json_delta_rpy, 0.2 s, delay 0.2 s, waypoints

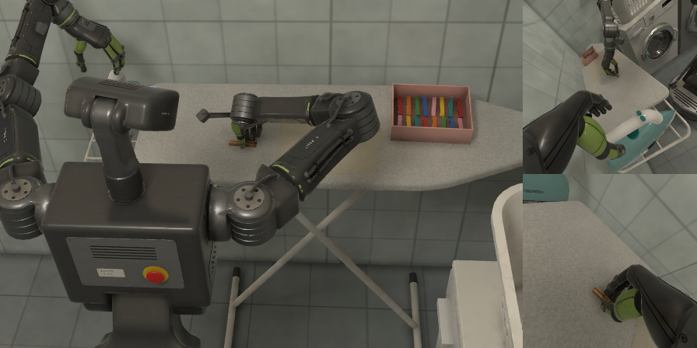R 528 -138 894, 0 1 -100, 99 14 0, 7, tips 16 35 124, 20 58 125, 4 55 125, -13 52 122, -28 53 110. L 597 214 1070, -4 0 -100, 4 100 0, 70, tips 15 -4 124, 21 -89 126, 4 -89 125, -12 -90 121, -27 -89 109. Camera -913 -367 2268, 69 9 -72, 8 -100 -5

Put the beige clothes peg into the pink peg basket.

{"right": {"position": {"x": 1.4, "y": -7.4, "z": 26.0}, "grip": 0.00, "thumb": {"thumb_x": 1.4, "thumb_y": 17.3, "thumb_z": -6.9}, "index": {"index_x": -0.3, "index_y": -12.1, "index_z": -3.9}, "middle": {"middle_x": 1.0, "middle_y": -6.9, "middle_z": -2.7}, "ring": {"ring_x": 0.4, "ring_y": -2.1, "ring_z": -0.8}, "little": {"little_x": 0.1, "little_y": -1.7, "little_z": 0.0}}, "left": {"position": {"x": -0.1, "y": -0.1, "z": 0.0}, "thumb": {"thumb_x": 0.2, "thumb_y": 0.1, "thumb_z": -0.1}, "index": {"index_x": -0.1, "index_y": 0.5, "index_z": -0.1}, "middle": {"middle_x": 0.0, "middle_y": -0.2, "middle_z": 0.0}, "ring": {"ring_x": 0.0, "ring_y": -0.2, "ring_z": 0.0}}}
